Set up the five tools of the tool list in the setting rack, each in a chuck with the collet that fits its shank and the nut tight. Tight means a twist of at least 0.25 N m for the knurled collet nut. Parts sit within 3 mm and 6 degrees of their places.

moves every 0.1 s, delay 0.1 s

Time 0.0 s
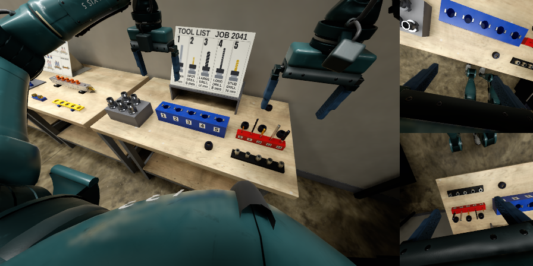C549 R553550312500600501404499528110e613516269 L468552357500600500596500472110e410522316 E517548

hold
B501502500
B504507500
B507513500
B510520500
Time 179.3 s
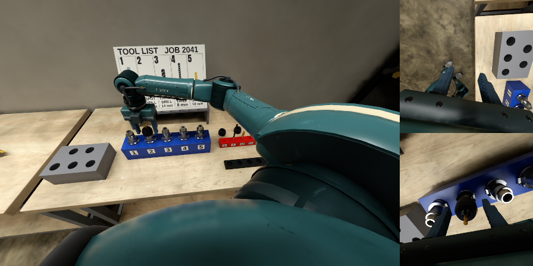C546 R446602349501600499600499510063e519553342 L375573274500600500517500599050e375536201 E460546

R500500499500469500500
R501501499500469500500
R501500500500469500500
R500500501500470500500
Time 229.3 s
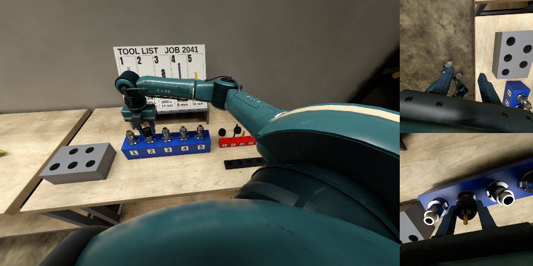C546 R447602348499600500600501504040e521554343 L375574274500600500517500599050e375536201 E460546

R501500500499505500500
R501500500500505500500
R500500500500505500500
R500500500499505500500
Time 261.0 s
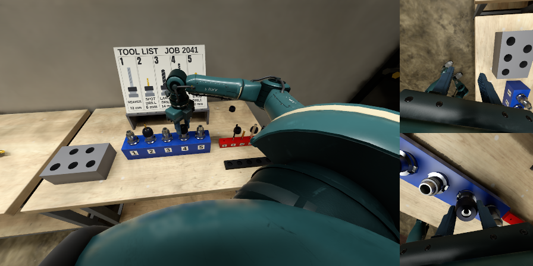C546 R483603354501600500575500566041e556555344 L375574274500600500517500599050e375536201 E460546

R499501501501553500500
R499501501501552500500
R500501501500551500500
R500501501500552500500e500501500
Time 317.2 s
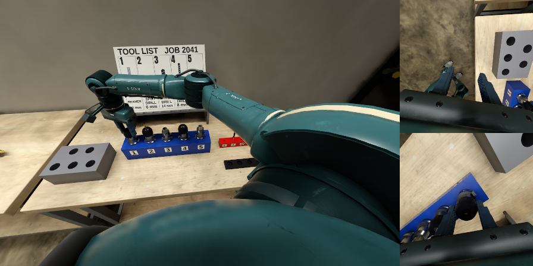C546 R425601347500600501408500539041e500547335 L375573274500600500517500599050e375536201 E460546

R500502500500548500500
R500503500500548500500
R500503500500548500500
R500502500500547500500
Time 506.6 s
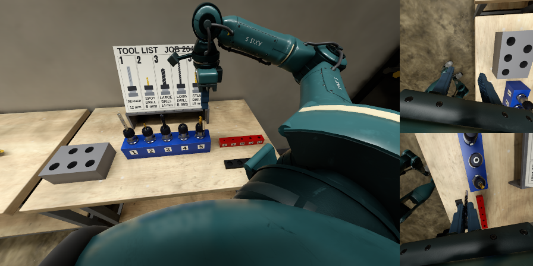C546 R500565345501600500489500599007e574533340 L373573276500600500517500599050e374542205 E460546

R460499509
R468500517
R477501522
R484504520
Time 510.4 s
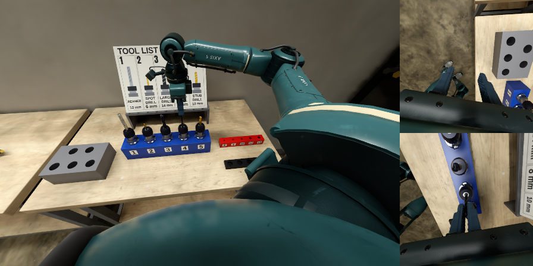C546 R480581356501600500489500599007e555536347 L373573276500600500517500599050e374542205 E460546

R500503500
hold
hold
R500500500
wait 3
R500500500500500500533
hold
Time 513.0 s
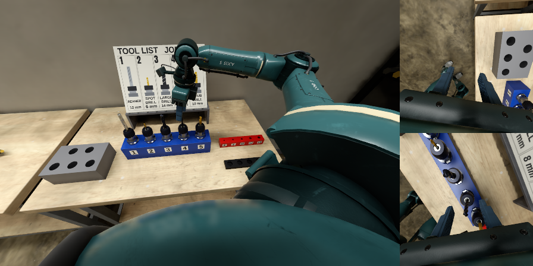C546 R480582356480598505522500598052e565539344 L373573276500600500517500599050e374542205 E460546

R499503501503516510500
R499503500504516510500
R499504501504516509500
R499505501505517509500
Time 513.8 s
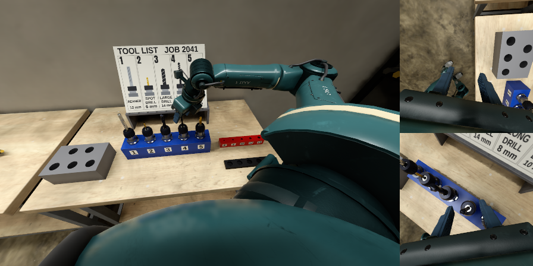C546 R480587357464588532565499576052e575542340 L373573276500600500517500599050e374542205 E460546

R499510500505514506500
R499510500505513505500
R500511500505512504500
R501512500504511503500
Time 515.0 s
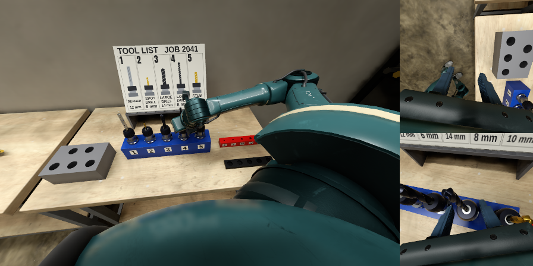C546 R481601356469579553587500550052e569548342 L373573276500600500517500599050e374542205 E460546

R500506500
R500504500
R500503500
hold
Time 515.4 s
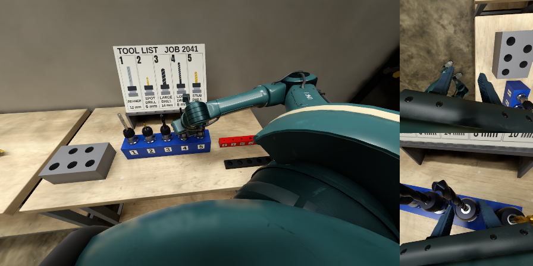C546 R481603356469579553586500550052e569549342 L373573276500600500517500599050e374542205 E460546

hold
hold
R501500501500500500496
hold
R500500500500500500460
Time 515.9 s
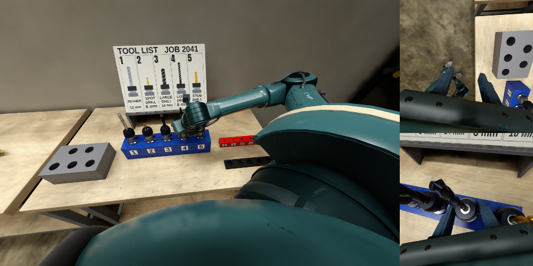C546 R481603357469579553586500550048e570549342 L373573276500600500517500599050e374542205 E460546

R500500500500500500460
R500500500500500500460
hold
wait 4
R501500500500505500500
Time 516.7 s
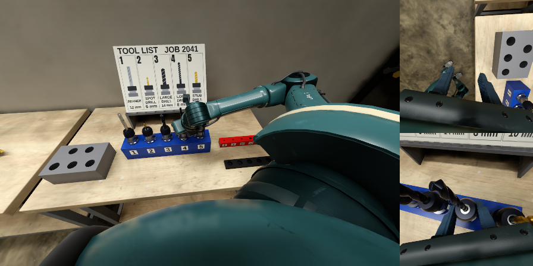C546 R481603357469579553586500550040e569549342 L373573276500600500517500599050e374542205 E460546

R501500500500510500500
R501500500500512500500
R501500500500512500500
R501500500500513500500
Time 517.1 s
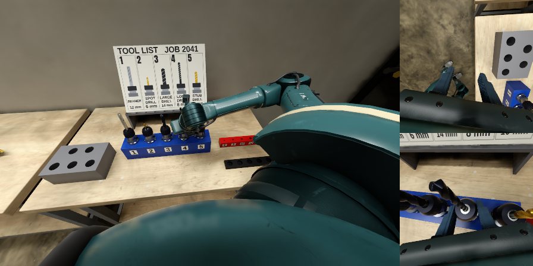C546 R481603356477579557592500538040e564551344 L373573276500600500517500599050e374542205 E460546

R501500500500513500500
R501500500500513500500
R501500500500512500500
R501500500500512500500
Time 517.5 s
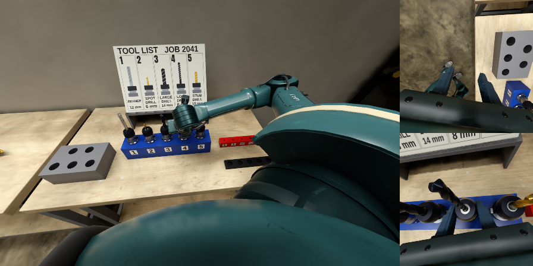C546 R482603356488579560598500520040e558553345 L373573276500600500517500599050e374542205 E460546

R501500500500513500500e484501503
R501500500500513500500
R502500500500513500500
R502500500500513500500
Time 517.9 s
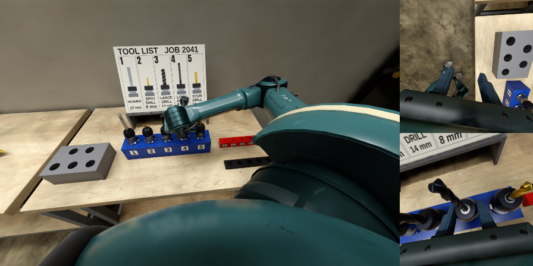C546 R484603354499579561600500502040e553554344 L375573274500600500517500599050e376541203 E460546

R501500500500513500500
R501500500500513500500e485498503
R501500500500512500500e486492503
hold
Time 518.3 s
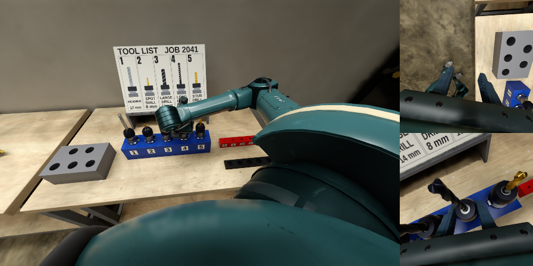C546 R482603356509579561599500486040e547555347 L373574276500600500517500599050e374542205 E460546

R501500500500503500500
hold
hold
R501500500500501500514
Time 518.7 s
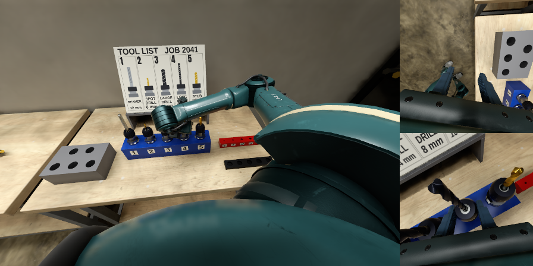C546 R484603354513579560598500480040e546553345 L375574274500600500517500599050e375542203 E460546

R501500500500501500510
hold
hold
R499500500500496500500
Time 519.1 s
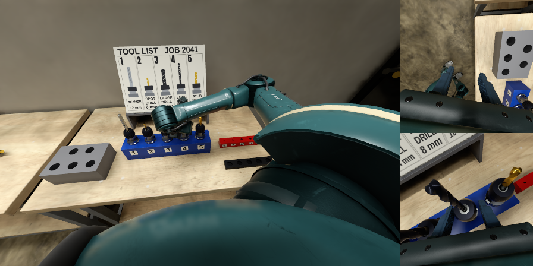C546 R484603354513579560598500479050e546553345 L375574274500600500517500599050e375542203 E460546

R499499499500490500500
R499499500500485500500
R499500500500484500500
R499500500500484500500
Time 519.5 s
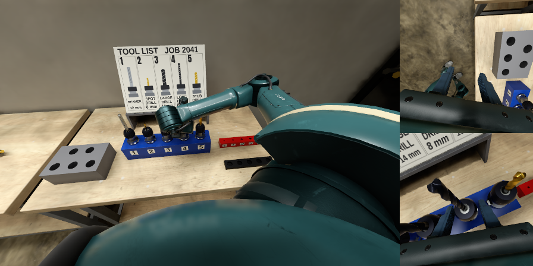C546 R484603354505579561600499492050e550552345 L375574274500600500517500599050e376542203 E460546

R499500500500484500500
R499500500500484500500
R500500500500484500500
R500500500499484500500
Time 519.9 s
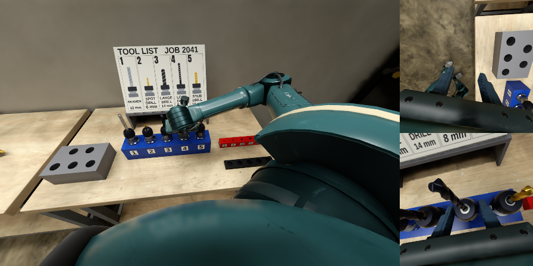C546 R484603354489579561598499519050e560550343 L375574274500600500517500599050e375542203 E460546

R499500499499484500500
R499500500500484500500
R499500500500484500500
R499500500500488501500
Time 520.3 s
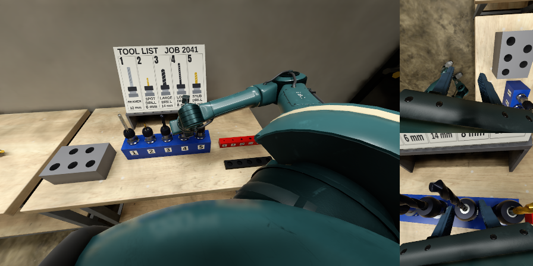C546 R483603354477579556592499539050e567549342 L375574274500600500517500599050e375542203 E460546

R500500500500494501500
hold
hold
hold
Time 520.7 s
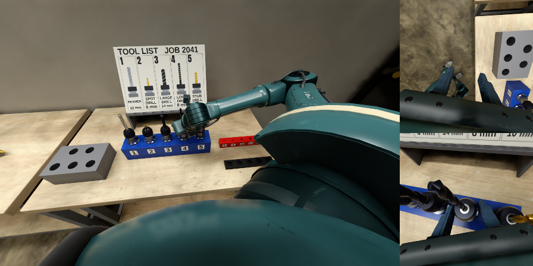C546 R483603355470579553587500549050e571548340 L375574274500600500517500599050e375542203 E460546

hold
R500500500500500500503
R499500500
R499500500500500500460
R499500500500500500460
R499500500500500500460
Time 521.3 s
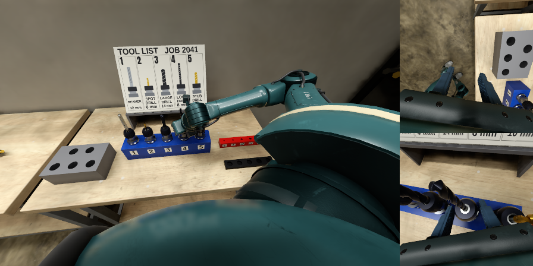C546 R483603354470579553587500549042e571548340 L375574274500600500517500599050e375542203 E460546

R500500500500500500460
R500500500500500500490
R500500500500500500490
R500500500500500500490
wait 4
R500500500500504500500
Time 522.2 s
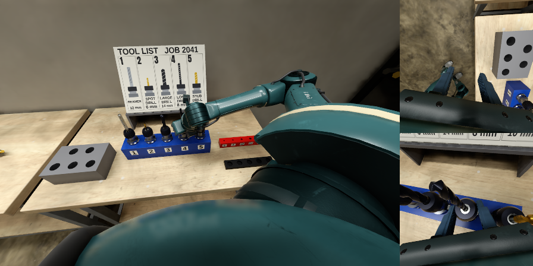C546 R483603354470579553587500549041e571548340 L375574274500600500517500599050e375542203 E460546

R500500500500507500500
R500500500500509500500e488499505
R500500500500510500500
R500500500500510500500
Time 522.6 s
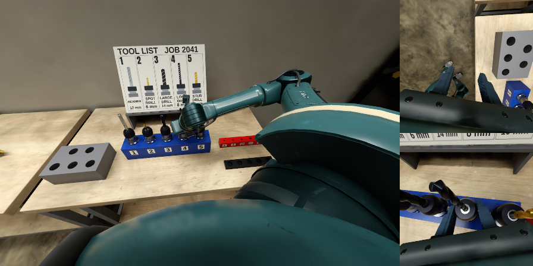C546 R481603356476579556592500539041e565548344 L373574276500600500517500599050e374542205 E460546

R500500500500509500500
R500500499500507500500
R500500499500505500500
R500500499500503500500
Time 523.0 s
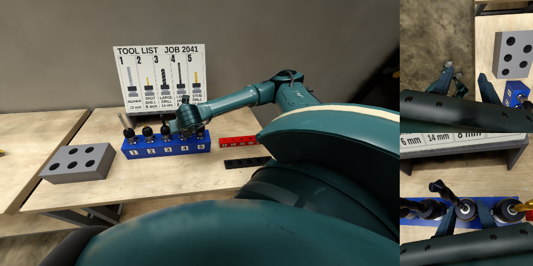C546 R481603356482579558595500530041e561549345 L373573276500600500517500599050e374542205 E460546

R500500499500503500500
R500501499500504500500
R500501499500504500500
R500501500500504500500
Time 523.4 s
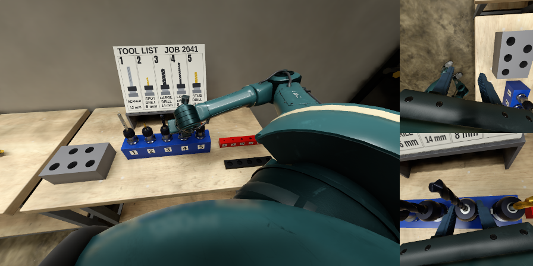C546 R481603356484579559596500527041e560549345 L373573276500600500517500599050e374542205 E460546

R500501500500504500500
R500500500500504500500
R500500500500504500500
R500500499500504500500
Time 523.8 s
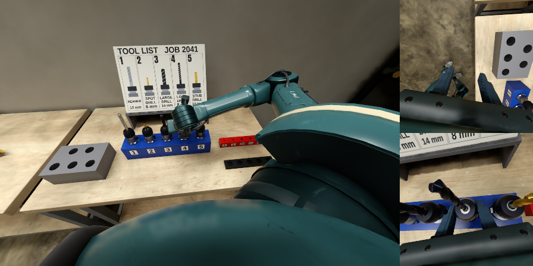C546 R481603356486579560597500522041e559550346 L373573276500600500517500599050e374542205 E460546

R500500499500504500500
R500500500500506500500
R500500500500508500500
R500500500500509500500
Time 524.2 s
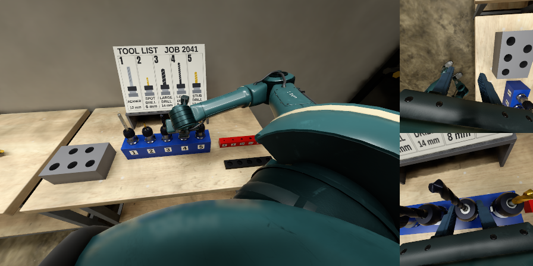C546 R482603356491579561599500515041e556551346 L373573276500600500517500599050e374542205 E460546

R501500500500510500500
R501500500500510500500
R501500499500510500500
R501500499500510500500
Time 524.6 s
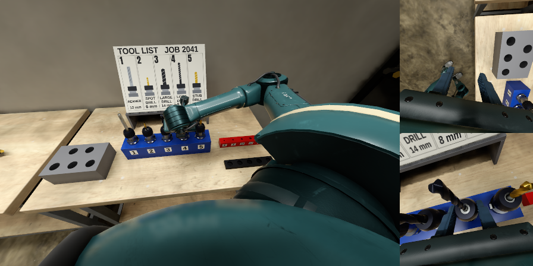C546 R482603356499579561600500502041e552552347 L373573276500600500517500599050e374542205 E460546

R500500499500509500500
R500500499500507500500
R500500499500505500500
R500500499500504500500
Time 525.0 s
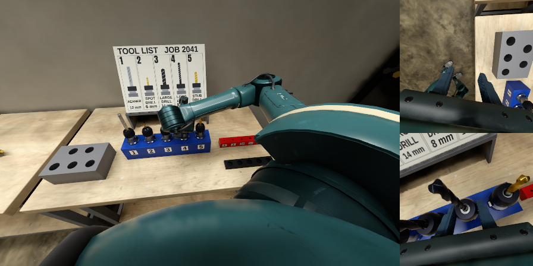C546 R482603356504579561600500494041e549553347 L373573276500600500517500599050e374542205 E460546

R500500499500504500500
R500500499500504500500
R500500499500504500500
R500500500500505500500e494497501
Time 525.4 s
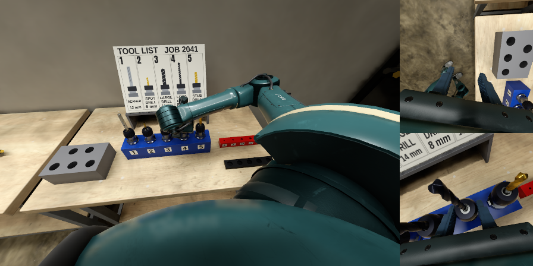C546 R482603356507579561599500490041e548553347 L373573276500600500517500599050e374542205 E460546

R500500500500505500500
R500500500500504500500
R500500500500504500500
R500500500500504500500
